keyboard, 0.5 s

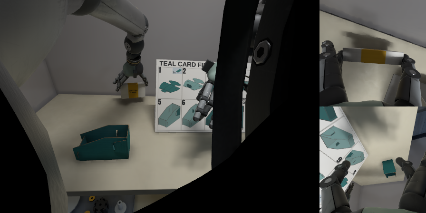R 144 230 402, -33 94 7, -20 1 -98, 102, tips 0 -60 145, 23 103 129, 0 59 146, -23 102 129. L -124 300 705, -13 91 40, 95 0 30, 123, tips 0 73 146, 23 -87 141, 0 -68 147, -23 -79 145. Base. Camera 409, 3 52 86, 100 -6 0

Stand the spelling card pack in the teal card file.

L> a1 r3 s1 x15
